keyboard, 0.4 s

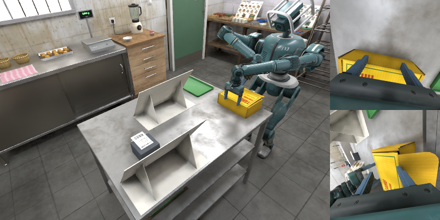R 477 681 1171, -62 65 -44, 52 76 38, 64. L 396 726 1034, -1 100 -1, -59 0 81, 90. Base. Camera 1634, -4 60 80, 100 6 0

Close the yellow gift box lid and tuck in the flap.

R> a9 r26 s6 x21
